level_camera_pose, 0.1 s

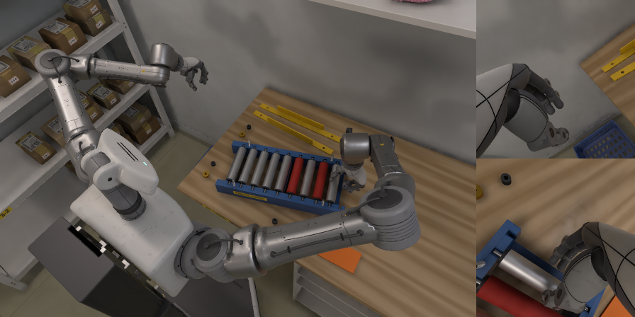R 231 1026 613, -51 85 16, 81 53 -26, 40, tips 14 23 134, 25 80 135, 7 79 135, -11 44 71. L -268 880 1025, 0 100 0, -60 0 -80, 30, tips 15 -27 134, 26 -74 135, 7 -74 135, -11 -43 71. Base. Camera 1103, -10 80 59, 99 12 0
R558756403449585516581553474040t500500500i500500500m500500500r500500500 L433720506500600500440500420030t500500500i500500500m500500500r500500500 B500500500

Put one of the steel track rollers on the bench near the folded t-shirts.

R556759404449585516581553474041m500499500 L433720506500600500440500420031t500500499r500499499
